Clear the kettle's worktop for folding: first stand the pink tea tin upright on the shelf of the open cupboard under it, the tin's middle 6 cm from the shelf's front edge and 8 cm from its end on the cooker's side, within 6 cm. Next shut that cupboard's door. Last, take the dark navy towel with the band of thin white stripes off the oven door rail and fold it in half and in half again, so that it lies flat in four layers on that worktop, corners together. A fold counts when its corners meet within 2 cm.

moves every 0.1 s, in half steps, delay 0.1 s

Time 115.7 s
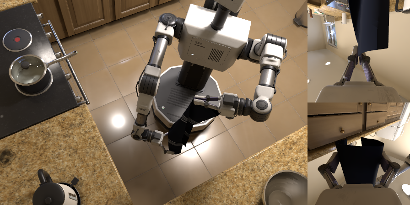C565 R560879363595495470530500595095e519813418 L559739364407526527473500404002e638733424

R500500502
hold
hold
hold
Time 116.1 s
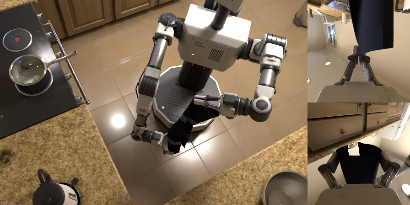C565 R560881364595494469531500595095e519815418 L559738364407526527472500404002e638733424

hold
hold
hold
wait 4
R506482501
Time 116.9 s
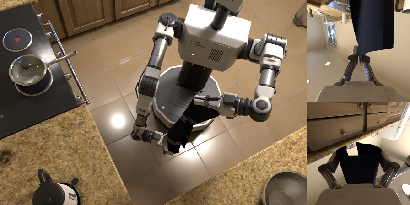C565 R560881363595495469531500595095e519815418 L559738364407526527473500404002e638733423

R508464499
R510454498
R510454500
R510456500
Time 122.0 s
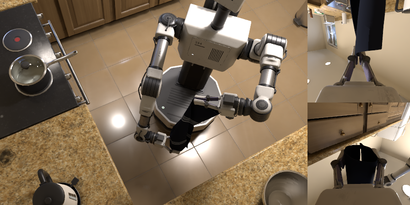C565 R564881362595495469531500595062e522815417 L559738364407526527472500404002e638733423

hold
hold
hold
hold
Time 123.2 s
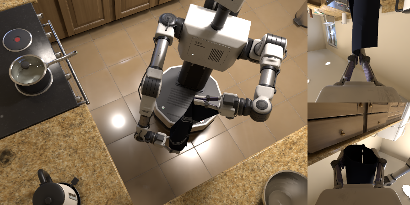C565 R564881362595495469531500595062e522815417 L559738364407526527472500404002e638733423

hold
hold
hold
hold
hold
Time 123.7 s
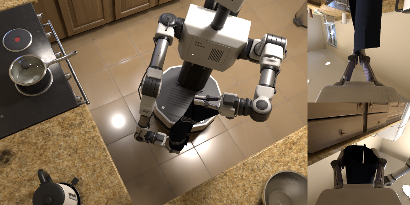C565 R564881362595495469531500595062e522815417 L559738364407526527472500404002e638733423

hold
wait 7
R500498500500508500500
R500498500500516500500
R500498500500524500500
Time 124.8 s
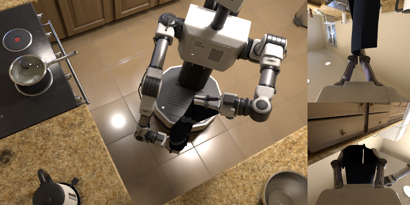C565 R564881362594495467533500595062e522815417 L559739364407526527472500404002e638733423

R500498500500530500500
R500496500500534500500
R500498500500534500500
R500498498500528500500
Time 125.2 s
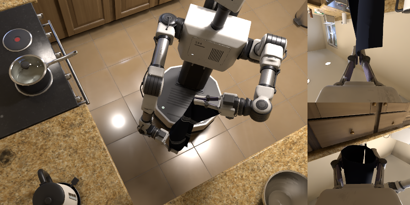C565 R564881361586495449551500586062e524810417 L559738364407526527472500404002e638733423

R500500500500522500500
R500498500500516500500
R500498502500510500500
hold
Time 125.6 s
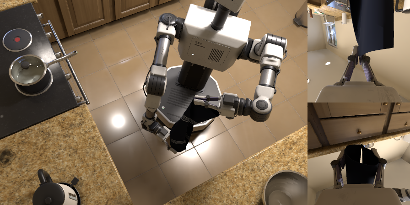C565 R564881361575495435565500576062e527807416 L559739364407526527472500404002e638733423

R500498502500502500534
hold
hold
hold
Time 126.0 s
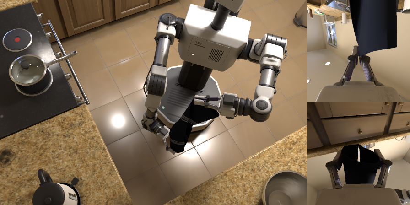C565 R564881361574495433567500575076e528807416 L559739364407526527472500404002e638733423

hold
hold
R502498502498496500500
R508498501498476500500
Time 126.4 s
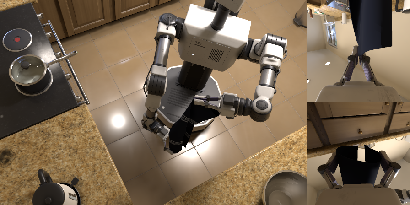C565 R564881361574495433567500575096e528807416 L559738364407526527473500404002e638733423

R512498502500456500500
R512498504500444500500
R509500505500446502500
R505500505500464502500
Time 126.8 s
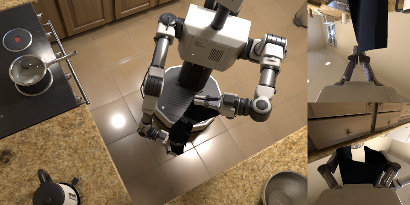C565 R566881361589494455545500589096e524812417 L559739364407526526473500404002e638733423

hold
hold
R500496502500500500500
hold
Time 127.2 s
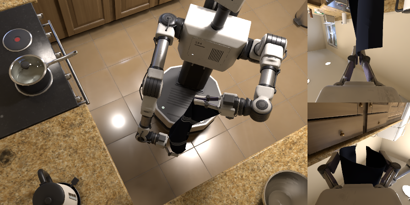C565 R566881361595495469531500595096e523815417 L559738364407526527472500404002e638733424

hold
hold
hold
hold
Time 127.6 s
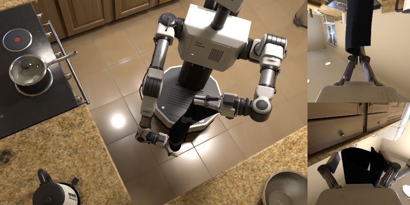C565 R566881361595495470530500595096e523815417 L559739364407526527472500404002e638733423

R502498502
hold
hold
hold
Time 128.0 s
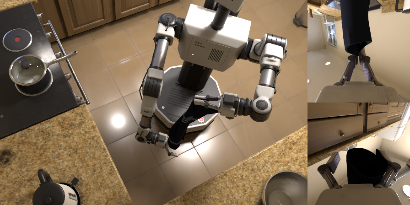C565 R566881361595495470530500595096e523815417 L559738364407526527473500404002e638733423

hold
hold
hold
hold
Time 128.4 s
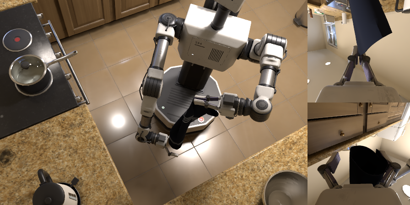C565 R566881361595495470530500595096e523815417 L559738364407526527473500404002e638733423

hold
hold
hold
hold
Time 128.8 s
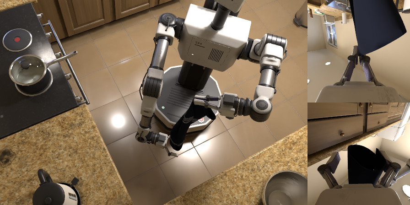C565 R566881361595495470530500595096e523815417 L559738364407526527473500404002e638733423

hold
hold
hold
hold
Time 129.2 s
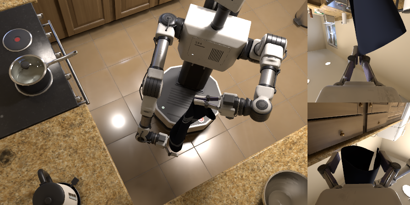C565 R566881361595495470530500595096e523815417 L559738364407526527472500404002e638733423

hold
hold
hold
hold
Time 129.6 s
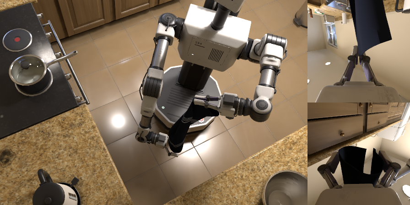C565 R566881361595495470530500595096e523815417 L559738364407526527472500404002e638733423

hold
hold
hold
hold
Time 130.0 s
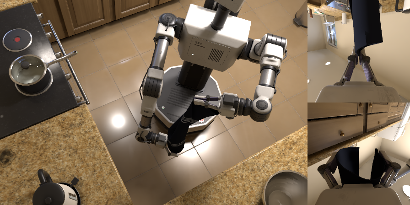C565 R566881361595495470530500595096e523815417 L559738364407526527472500404002e638733423

hold
hold
hold
hold
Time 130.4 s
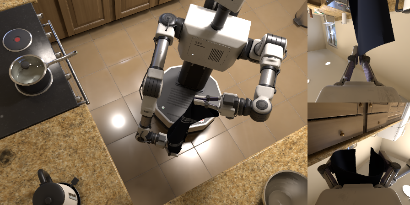C565 R566881361595495470530500595096e523815417 L559738364407526527472500404002e638733423

hold
hold
hold
hold
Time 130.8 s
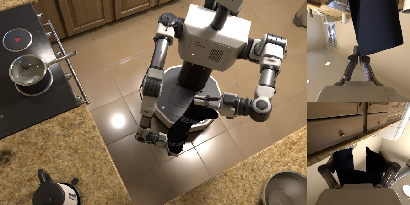C565 R566881361595495470530500595096e523815417 L559738364407526527472500404002e638733423

hold
hold
hold
hold
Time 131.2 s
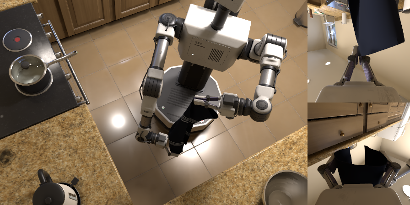C565 R566881361595495470530500595096e523815417 L559738364407526527472500404002e638733423

hold
hold
hold
hold
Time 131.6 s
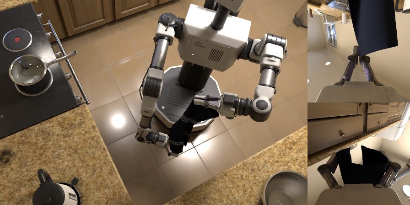C565 R566881361595495470530500595096e523815417 L559738364407526527472500404002e638733423

hold
hold
hold
hold
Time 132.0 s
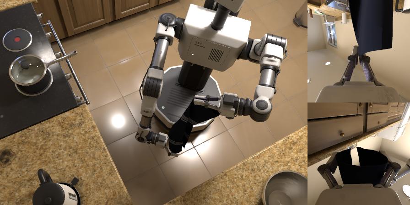C565 R566881361595495470530500595096e523815417 L559738364407526527472500404002e638733423

hold
hold
hold
hold
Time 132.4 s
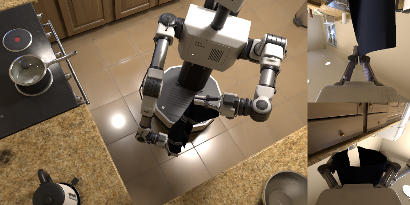C565 R566881361595495470530500595096e523815417 L559738364407526527472500404002e638733423

hold
hold
hold
hold
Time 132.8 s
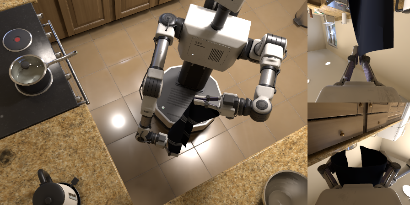C565 R566881361595495470530500595096e523815417 L559738364407526527472500404002e638733423

hold
hold
hold
hold
hold
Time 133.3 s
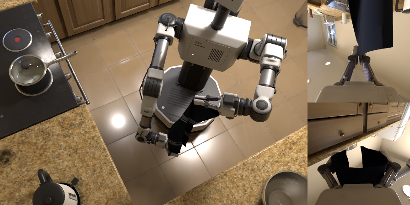C565 R566881361595495470530500595096e523815417 L559738364407526527472500404002e638733423

hold
hold
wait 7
R500498502500500500460
R500498502500500500460
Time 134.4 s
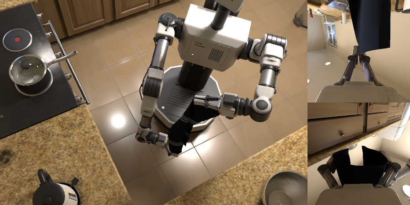C565 R566881361595495470530500595096e523815417 L559738364407526527472500404002e638733423

R502498502500500500460
R502498502500500500490
R502498502500500500490
R500498502500500500490
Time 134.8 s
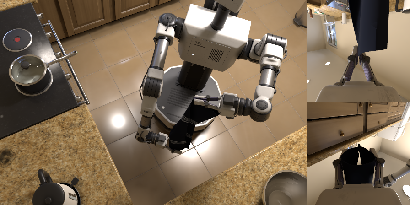C565 R566881361595495470530500595060e524815417 L559738364407526527472500404002e638733423

R500498502500500500490
R500498502500500500490
R502498502500500500490
R502498502500500500490
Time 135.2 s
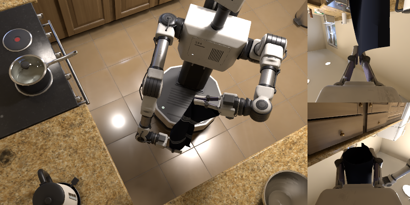C565 R566881361595495470530500595042e523816417 L559738364407526527472500404002e638733423

R502498502500500500490
R500498502500500500490
R500498502500500500490
hold
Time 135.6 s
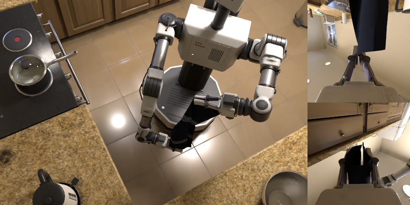C565 R566881361595495470530500595034e523816417 L559738364407526527472500404002e638733423

R502498502500500500493
hold
hold
hold
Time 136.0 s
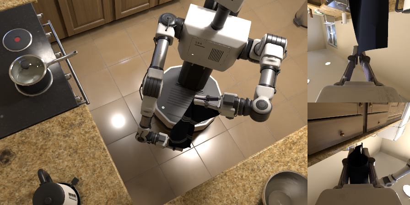C565 R566881361595495470530500595022e523816417 L559738364407526527472500404002e638733423

hold
hold
hold
hold
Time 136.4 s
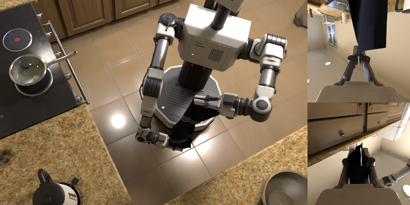C565 R566881361595495470530500595022e523816417 L559738364407526527472500404002e638733423

hold
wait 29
R500498502498500500490
R500498502498500500490
R500498502500500500491
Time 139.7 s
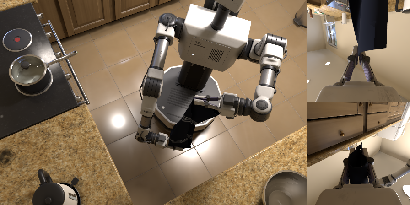C565 R566881361595494470530500595017e523816417 L559738364407526527472500404002e638733423

R502498502500500500494
hold
R502498502500500502495
hold
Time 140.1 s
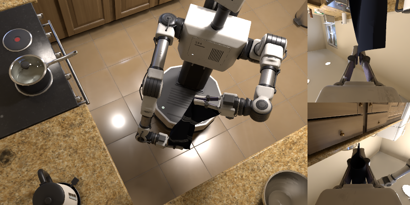C565 R566881361595494470530500595002e523816417 L559738364407526527472500404002e638733423

R500498502500500500500
hold
hold
hold
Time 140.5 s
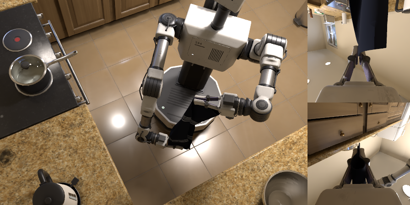C565 R566881361595495470530500595002e523816417 L559738364407526527473500404002e638733423

hold
hold
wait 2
R499488496487500504500 L505506507
R496478487474500508500 L508516511498500502500
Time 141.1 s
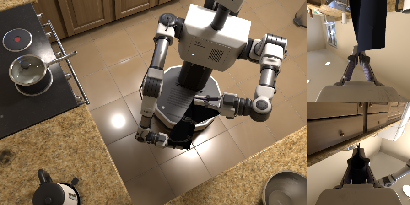C565 R566881361595495470530500595002e523816417 L559738364407526527472500404002e638733423

R493464479459500514500 L512526516493500503500
R492454472447502518500 L515536521489500504500
R489440466436502521500 L517548523487500506500
R490432462430502524500 L518556525485500506500
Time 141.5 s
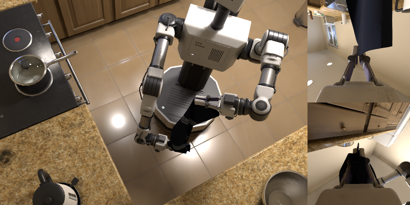C565 R565875357596495471529528591002e523812417 L561744366406524525473495404002e639730428

R490424462423500525500 L518564525483502505500
R491422466423500525500 L516566525481502507500
R489416468424502523500 L514570526480502509500
R491412468421502524500 L514576526478502509500
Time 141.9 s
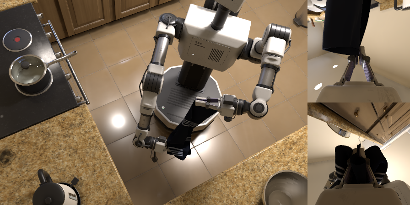C565 R562860349596498473520575564002e523804417 L565757371405521523474482405002e641727432

R491408468419502526500 L514582528476502509500
R491402466415502525500 L516590531474502508500
R491394466413500527500 L515598533470502510500
R493388467411500527500 L515604535468502511500
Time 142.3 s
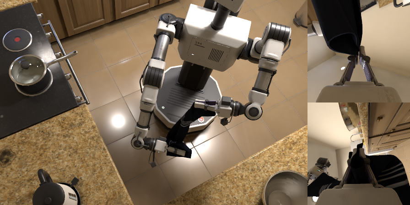C565 R560841342596500473504599512002e523794418 L568774376404517520475465410002e641727433

R494384471413502527500 L513606532466502513500
R495384477417502524500 L512606526462502512500
R496382485426502521500 L507606517457502514500
R499382494434502518500 L504602511453504515500
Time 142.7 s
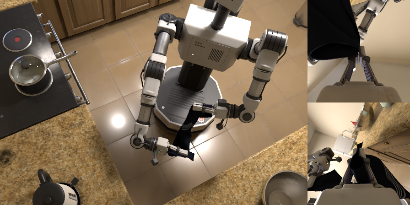C565 R559821335596502472486590459002e524784420 L570793382402513517479445419002e638731426

R501382506441502517500 L501598506445504518500
R505380517445500516500 L499596506434502522500
R508378529451500515500 L497594504425502525500
R511378536455500513500 L495592503419502526500
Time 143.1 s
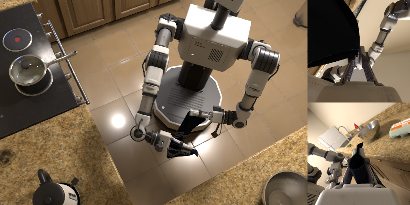C565 R559794335595502470474555421002e526770425 L571817383401505516488414450002e632744411

R514380541460498512500 L495588503413502525500
R515384545462498510500 L495586505413502527500
R515392547469498507500 L495580505417502526500
R513398547475500506500 L493574503422502522500
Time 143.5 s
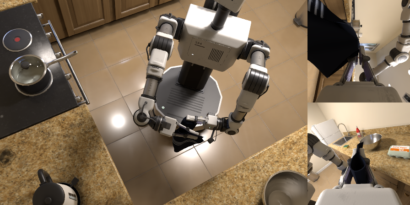C565 R561769342595502469470527408002e529754435 L569836384402495517506400507002e627763397

R515402547479500505500 L490568498424502521500
R514408551483500505500 L489564494426502519500
R516414555485498504500 L486562488428502519500
R516418557485498504500 L482558483432500518500
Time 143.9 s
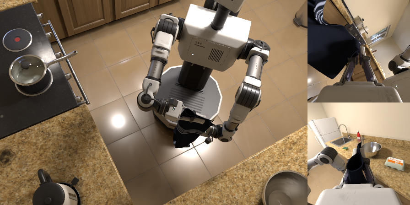C565 R564749352595501469469511406002e533741445 L567851383403490524522420556002e625780390

R516426557488498502500 L481552479437500517500
R516434557490500502500 L481544477443500514500
R514448551 L481534477452498511500
R514458543496498501500 L485526481462498510500
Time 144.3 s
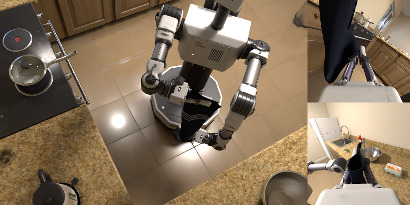C565 R567734363595500469469502405002e536732457 L564862379405489530532456584002e624793387

R509470534 L488518486471498508500
R506478525 L492512489479498505500
R504488515 L495504495
L498500500496500499500
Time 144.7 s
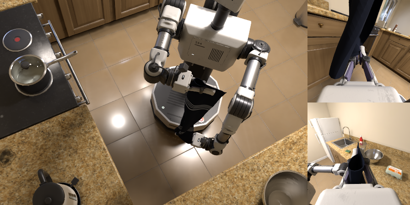C565 R569728369595500469469500405002e539728463 L561867375406490532533476591002e623799386

hold
L502498502
hold
hold
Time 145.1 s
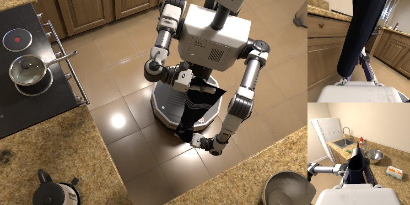C565 R569727370595500470470500405002e539728463 L561867375406491532533479592002e623799386

hold
R501500504
hold
hold
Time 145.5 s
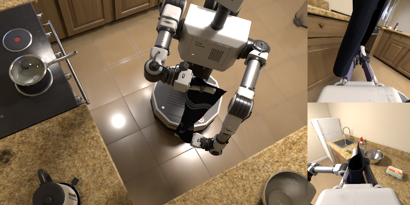C565 R569727370595500470470500405002e539728464 L561867375406491532533479592002e623799386

hold
R499498504
hold
hold
hold
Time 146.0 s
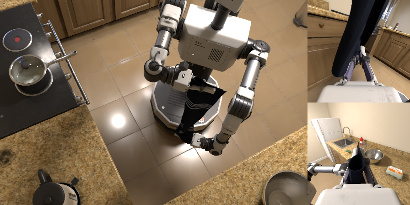C565 R569727370595500470470500405002e539728464 L561867375406491532533479592002e623799386

R502498502
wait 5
L500506502500500502520
L500516502500500502528
L502538500
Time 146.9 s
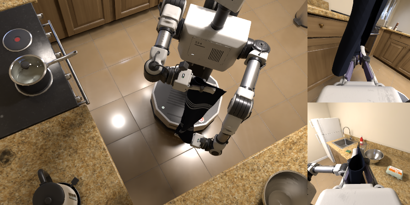C565 R569727370595500470470500405002e539728464 L560868375406490532533479592007e623800386

L506558499500500500527
L510570500
L516568498500496500527
L541552496498490500500
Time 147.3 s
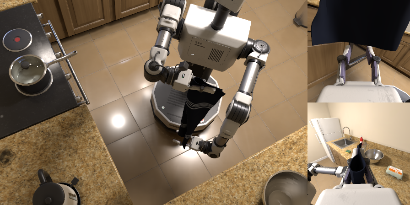C565 R569727370595500469469500405002e539728464 L562880375406490532534479592044e624811385

L568534492498486498540
L587516489500482498527
L585506489500482500500
L556500492500488500500
